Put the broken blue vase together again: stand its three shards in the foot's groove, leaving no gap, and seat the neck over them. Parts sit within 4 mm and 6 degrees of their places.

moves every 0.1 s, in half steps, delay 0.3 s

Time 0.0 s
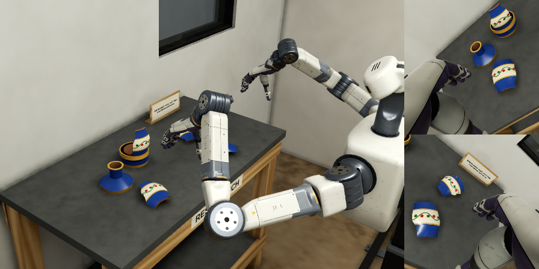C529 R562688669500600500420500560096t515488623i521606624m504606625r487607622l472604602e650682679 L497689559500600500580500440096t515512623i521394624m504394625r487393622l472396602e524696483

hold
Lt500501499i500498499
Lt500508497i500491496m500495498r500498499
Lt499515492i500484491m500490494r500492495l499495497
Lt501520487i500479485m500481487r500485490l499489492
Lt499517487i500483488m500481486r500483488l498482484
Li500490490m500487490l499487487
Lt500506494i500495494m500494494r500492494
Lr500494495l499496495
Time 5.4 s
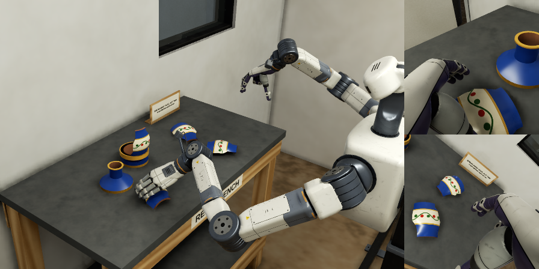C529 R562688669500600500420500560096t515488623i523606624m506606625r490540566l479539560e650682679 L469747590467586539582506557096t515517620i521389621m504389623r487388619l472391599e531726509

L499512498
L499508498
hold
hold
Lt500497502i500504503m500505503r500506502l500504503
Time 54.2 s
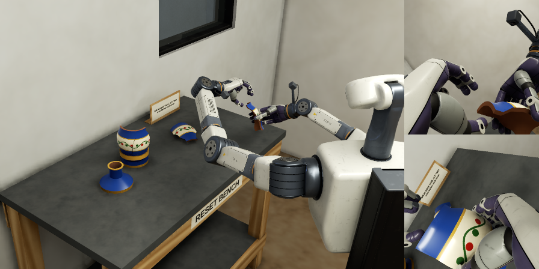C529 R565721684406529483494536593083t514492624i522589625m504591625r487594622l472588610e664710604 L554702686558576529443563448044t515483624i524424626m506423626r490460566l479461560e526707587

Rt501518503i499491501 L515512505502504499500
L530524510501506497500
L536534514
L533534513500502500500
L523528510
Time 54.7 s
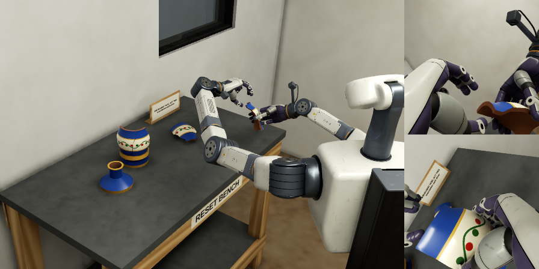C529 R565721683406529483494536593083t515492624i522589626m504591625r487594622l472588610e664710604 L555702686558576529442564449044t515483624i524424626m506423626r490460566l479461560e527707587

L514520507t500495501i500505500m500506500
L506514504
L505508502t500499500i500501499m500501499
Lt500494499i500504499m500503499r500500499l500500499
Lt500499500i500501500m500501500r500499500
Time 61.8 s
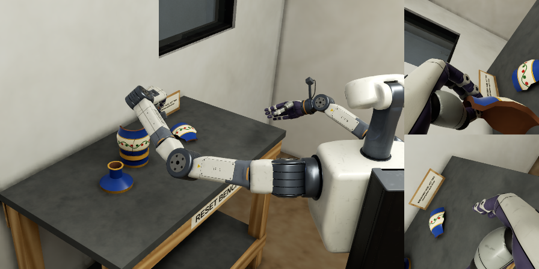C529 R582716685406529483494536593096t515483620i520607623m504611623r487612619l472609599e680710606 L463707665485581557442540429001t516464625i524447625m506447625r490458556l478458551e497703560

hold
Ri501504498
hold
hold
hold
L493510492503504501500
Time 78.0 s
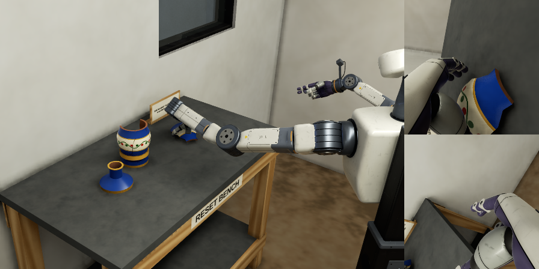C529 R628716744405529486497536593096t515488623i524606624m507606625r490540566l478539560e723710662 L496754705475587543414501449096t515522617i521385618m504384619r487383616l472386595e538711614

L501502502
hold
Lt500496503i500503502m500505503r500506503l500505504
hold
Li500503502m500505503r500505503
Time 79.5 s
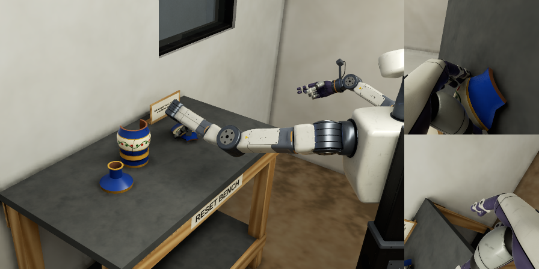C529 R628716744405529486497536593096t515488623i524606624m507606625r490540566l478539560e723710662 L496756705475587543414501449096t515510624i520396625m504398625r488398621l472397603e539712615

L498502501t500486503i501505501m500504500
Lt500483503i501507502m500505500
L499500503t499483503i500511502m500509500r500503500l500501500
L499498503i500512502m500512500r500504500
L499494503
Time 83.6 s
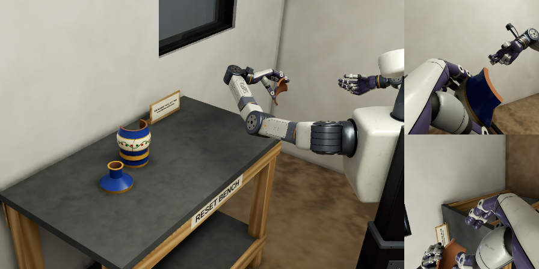C529 R670696736401486502491576565044t515518624i524576625m507576625r490540566l479539560e758715651 L599704724578558479444551435090t515507625i521403626m505400625r487404621l472405607e568710646

R536472498489506509500 L603460521480502465500e558516515
R532474498489506509500 L605458520479502463500e561518512
R527474498489504509500 L604454516479502463500
R526474500489504511500 L601450515479502463500
R524478501489504511500 L594448514480502465500
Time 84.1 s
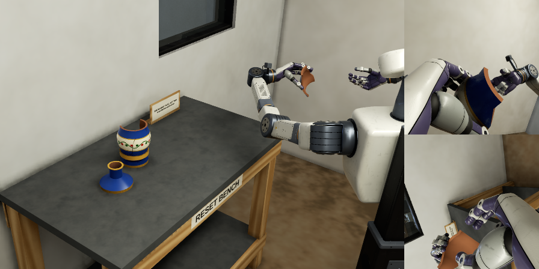C529 R681688737403479508487581558044t515518624i524576625m507576625r490540566l479539560e763712649 L626693730591528469458553426090t515506625i520401626m505400625r487404622l472405607e584715651

R519484499489504509500 L588450514480502465500
R513484499489504509500 L580448515479502463500
R508486499490504508500 L572448514480504465500e557500503
R503490501493504505500 L558454511482502471500e539500501
R499492503496502501500 L546462507486502476500e527500498
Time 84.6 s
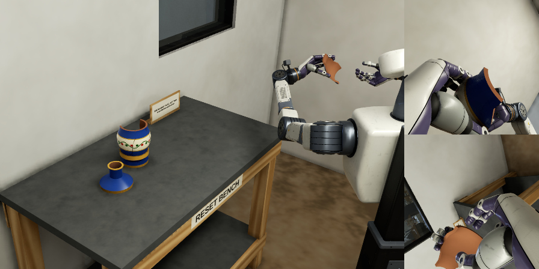C529 R687682737405472514482585550044t515518624i524576625m507576625r490540566l479539560e766711648 L651679733593493465472550418090t515506625i520401626m505400625r487404622l472405607e601718653

R497494503498500501500 L532472504488500481500e519502499
L522480502492500486500e513502499
R498498501 L512490502
L504496500
hold
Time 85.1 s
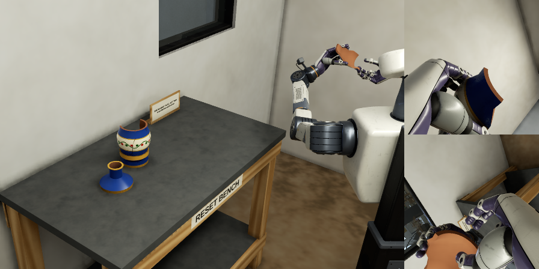C529 R688679737407469518480587545044t515518624i524576625m507577625r490540566l479539560e767710648 L665667736587465466482543411090t515506625i520401626m505400625r487404622l472405607e611718653

hold
hold
B499500501
B498501506
B497503512
B496504519
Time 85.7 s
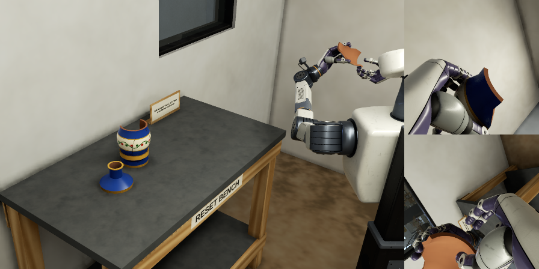C529 R688679737407469518480587545044t515518624i524576625m507577625r490540566l479539560e766709648 L667666736586462466483542411090t515506625i520401626m505400625r487404622l472405607e612718653

B494505525
B492506531
B490508537
B489510543
Lt499485503m499509501r501502500 B489512548
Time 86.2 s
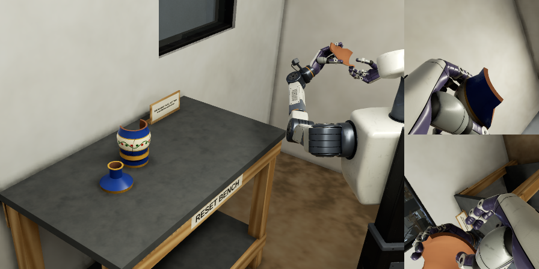C529 R676679736406469513477587544044t515518624i524576625m507577625r490540566l479539560e760709652 L656666734588462471488542410090t515506625i520401626m505400625r487404622l472405607e606718648

B488513553
B486514557
B486517563
B486520567
B485522571
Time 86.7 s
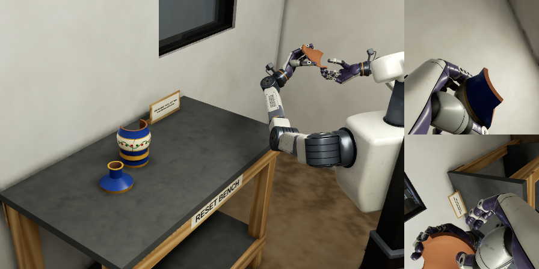C529 R641679729405469497470587539044t515518624i524576625m507577625r490540566l479539560e738709660 L621666723592462487504542409090t515507625i520401626m504400626r487404622l472405607e587718630

B486524574
R501498497 B487525576
B488526579
B490528580
L500500500 B491529583
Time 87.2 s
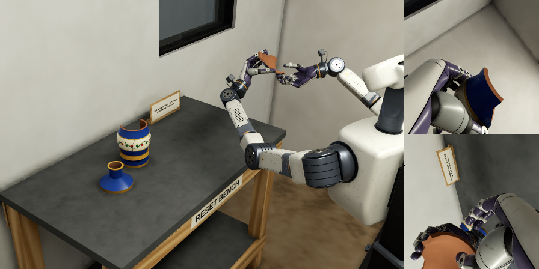C529 R588679707409469472461587530044t515518624i524576625m507577625r490540566l479539560e700709665 L570666696592462511527542413090t515506625i520401626m504400626r487404622l472405607e561718597

B493529582
B495529583
B497529582
Lt498486502i500504500r501503501 B499528583
B500527583
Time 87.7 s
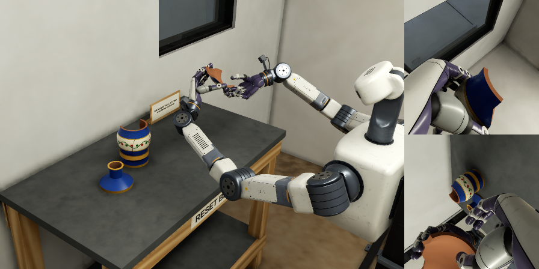C529 R530679665422469445453587517044t515518624i524576625m507577625r490540566l479539560e649709660 L516666650584462539553541426090t515506625i520401626m504400626r487404622l472405607e539718553

B502526581
B504525578
Lt499487502m500510500r502502500 B505522575
B506520573
B506517568
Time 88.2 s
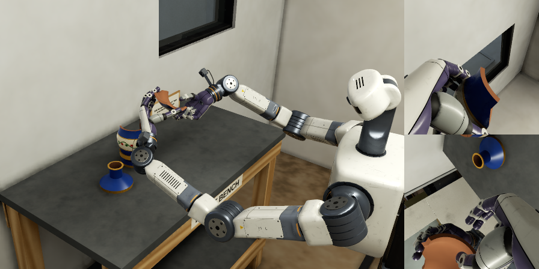C529 R484679611443469424451587501044t515518624i524576625m507577625r490540566l479539560e598709643 L476666592568462563573542446088t515505625i520404626m504401626r487404622l472405607e527718506

B506516566
B506514562
L502498499502502499500 B507512556
B506510552
B505508548
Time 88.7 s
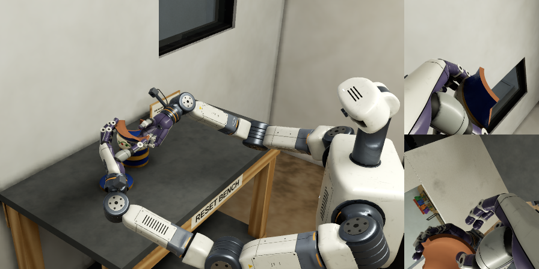C529 R457679557466469411452587488044t515518624i524576625m507577625r490540566l479539560e558709620 L454666537548462579585541468087t515505625i520404626m504401626r488403622l472405607e527718469

L503498501500500500500 B505506541
B504505536
B503504529
Lr501503501 B503503523
B502503517
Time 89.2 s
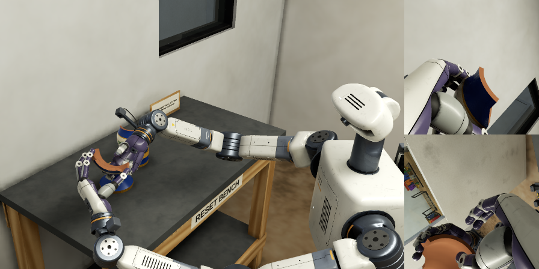C529 R447679519484469406455587479044t515518624i524576625m507577625r490540566l479539560e534709600 L448666498532462587590541485087t515505625i520404626m504401626r488403622l472405607e532718445

B501502511
hold
Lt499487502i501506501r501501500l500501500
hold
hold
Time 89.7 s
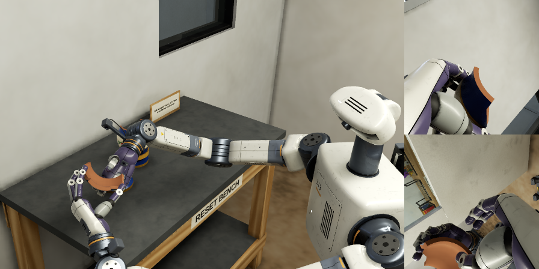C529 R445679502492469405457587475044t515518624i524576625m507577625r490540566l479539560e525709590 L448666482525462589591541493086t515504625i520405626m504402626r487403623l472405607e536718436

Lr502503500
Li499500500r502504501
hold
hold
R502488499513504499500
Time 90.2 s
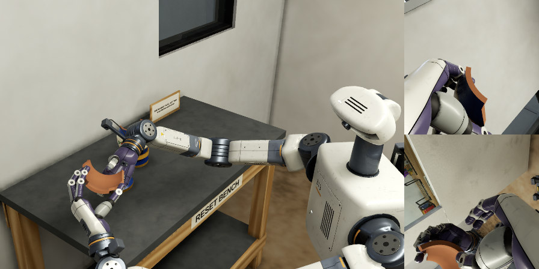C529 R445679502492469405457587475044t515518624i524576625m507577625r490540566l479539560e525709590 L448666482525462589591541493081t515503625i521410627m504402626r487402622l472406607e536718436

R502478499525510498500
R502472499532512498500
R504472499531512496500
R504472499531512496500
R502476495531512496500
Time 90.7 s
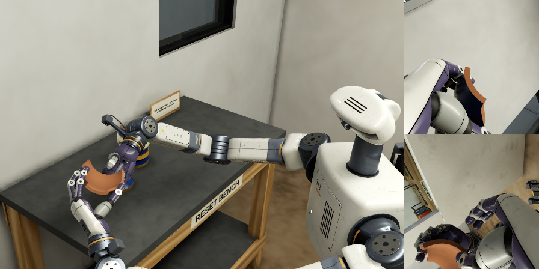C529 R445677502489477403457589484044t515518624i524576625m507576625r490540566l479539560e524705591 L448666482525462589591541493081t515503625i520410627m505402626r487402623l472406607e536718436

R498484479521508498500
R497494465
R496502463
R494500474t500505500i500496500m500496500
R496500484
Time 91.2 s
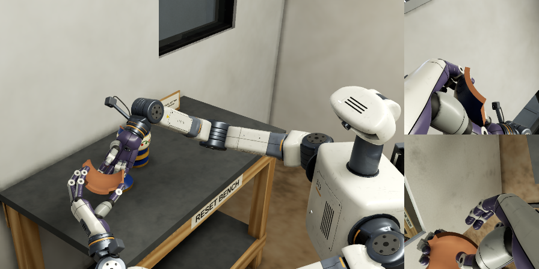C529 R445672501479501402459591510044t515518624i524576625m507576625r490540566l479539560e520692589 L448666482525462589591541493081t515503625i520410627m505402626r487402623l472406607e536718436

Ri500496500m500496500
Ri500500501m500499500
Rt500506499i500498500m500498500r500500498l500500499
Rt500504500i500496500m500496500r500499500l500499500
Rt500504500i500495500r500500501
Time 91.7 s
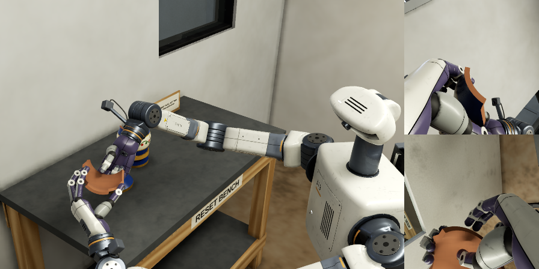C529 R444672495479502402459591511036t515522624i524572625m506573625r490540566l479539560e518691585 L448666482525462589591541493081t515503625i520410627m505402626r487402623l472406607e536718436

R500500500t500503500i500496500m500496500r500500501
Rt500503500i500496500m500496500
Rt500503500i500495500m500496500
Rt500503500m500496500
Rt500503500i500495500m500496500 Li500501500m499508500r503503500
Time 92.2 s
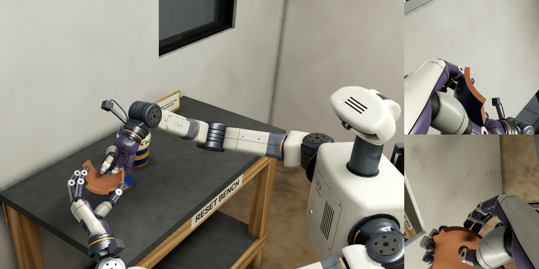C529 R444672495479502402459591511026t515527624i524568625m506568625r490540566l478539560e518691585 L448666482525462589591541493081t515503625i520410627m505402626r487402623l472406607e536718436

Rt500503500i500495500m500496500
Rt500503500i500495500m500496500
Rt500503500i500495500m500496500
Rt500504500i500495500m500496500
Ri500495500m500496500
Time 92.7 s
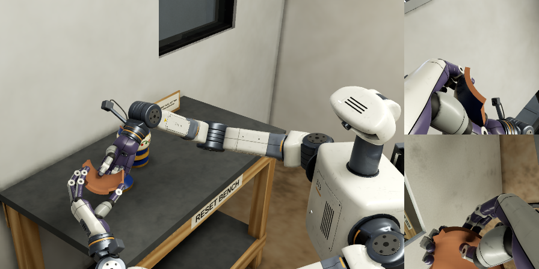C529 R444672495479502402459591511015t515532624i524561625m506562625r490540566l478539560e518691585 L448666482525462589591541493081t515503625i520410627m505402626r487402622l472406607e536718436

Rt499504500i500494500m500496500
Rt499499500i500499499m500496500
Ri499500499m500495500
Rt500505499i499496499m500499500
Rt501512497i499493499m500498499r500501498l501501498
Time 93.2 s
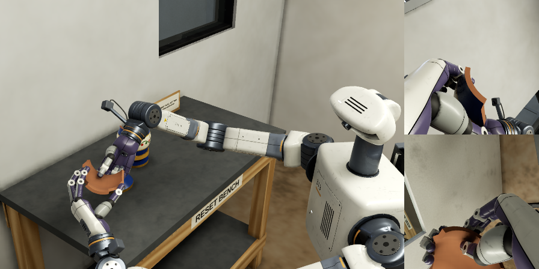C529 R444672495479502402459591511005t515535624i524554626m506556625r490540566l478539560e518691585 L448666482525462589591541493081t515503625i521410627m505402626r487402622l472406607e536718436

Rt501513496i499493498m499498498r500500497
Ri498493497m499496497r500500497l501501497
Rr500500497 Lt499491501m499506500r502503500l500501501
Rr500500497l500500498 Lt500497500m500502500r501501500l500500501
Ri498492497r500500497l500500498 Lt500501500i500499500m500499500r500499500l500499500
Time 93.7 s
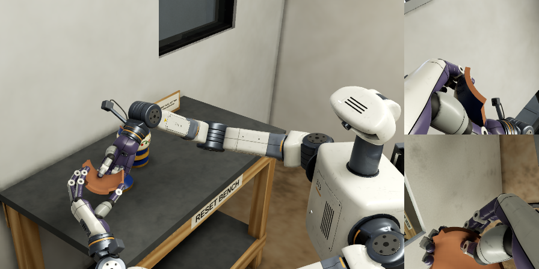C529 R444672495479502402459591511003t515536624i525553626m507554625r490540565l479539558e518691585 L448666482525462589591541493081t515503625i521410627m505402626r487401622l472406607e536718436

Rr500500497l500500498 Lt500503499i500496500m500497500r500496500l500497499
Rt502512496r500500497l500501498 Lt500504499i500495500m500495500l500494497
Rl500501498 Lt500515494i500480493m499485495r501486495l500482489
Rr500501497l500501498 Lt500521489i500480492m499484493r500486495
Rm500495498l500501498 Lt499516492i500483493r500488495
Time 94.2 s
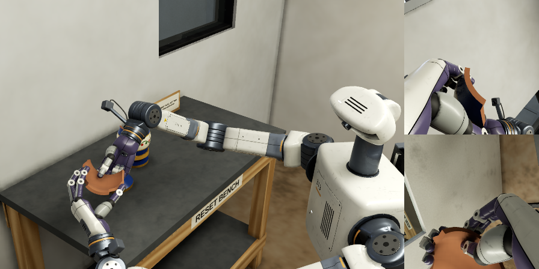C529 R444672495479502402459591511002t515536624i524553626m506554625r490540560l479540555e518691585 L448666482525462589591541493085t515505625i521409627m505401626r487400622l472405607e536718436

R500500500t503513496l500501498 Lt500505497l500496497
Rr499501499 Lt501498501l499496497
L499502498i500499499r500499499
Ri498492497m499493497r500502499 L497506486
Rt503514496 L491512473l500499499e497488475
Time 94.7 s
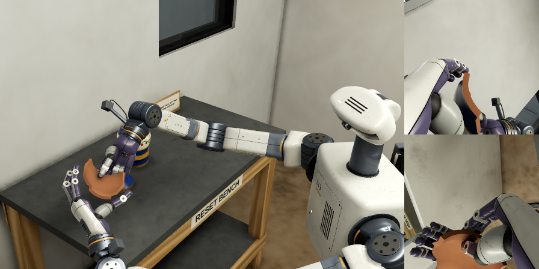C529 R444672495479502402459591511002t514537624i524552625m506555625r490541557l478541552e518691585 L448666482525462589591541493096t514525616i521386619m504384619r487384617l472389598e536718436

Rt503514495 L487518458e495480465
L482524445i500499500e494474470
L482526438e491468478
R500500500501500502500 L484524444
R504500505507500501500 L492516464
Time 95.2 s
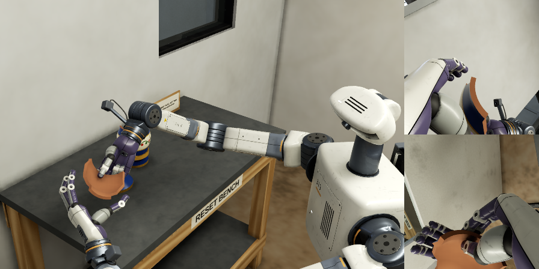C529 R444672495479502402459591511002t514537624i524552625m506555625r490543556l478542551e518691585 L446668477525462589591541493096t516522617i521385618m504383619r487383616l472386595e535716432

R511502511514498503500
R514502524524496506500 L504500499
R516502539529496508500 L504498500
R509500559533496508500 L504500500
R500502575538496508500t504514495i497491496 L506500498
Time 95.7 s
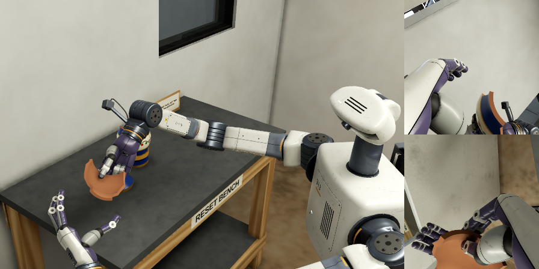C529 R445673495479507402458589515002t514537624i524552625m506555625r490543556l478542551e518690586 L443673466525461589591541493096t516522617i521384618m504383619r487383616l472386595e534710429

R491504596540496508500 L506502500
R487504607540494508500 L506502500
R482504611537494507500 L506500500
R476502613535496507500
R475506609533496508500 L504500499
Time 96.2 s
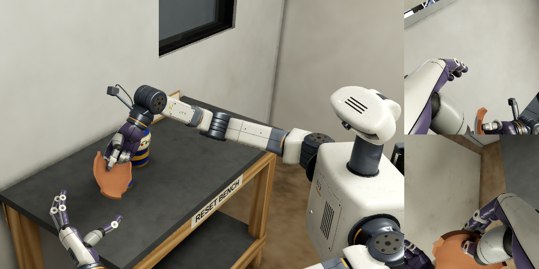C529 R446675512481534408451578539002t514536624i524552625m506555625r490543556l478542551e521683592 L445673466525462589591541493096t516522617i521384618m504383619r487383616l472386595e535712428

R472510608531496507500
R473510610531498507500 L504502499
R476506611529498508500
R476504613528498506500 L504502500
R476504613528498506500
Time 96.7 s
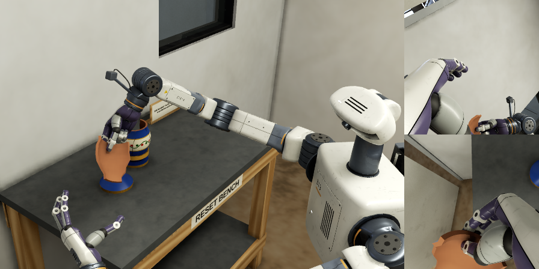C529 R440677540482559421444560558002t514536624i524551625m506555625r490543556l478542551e525677599 L446673465525462589591541493096t516522617i521384618m504383619r487383616l472386595e536714427

R476504611526498507500
R474506612526496507500 L502500499
R473506610526496507500 L504500499
R472506613528498506500
R476508613528498506500 L503500497
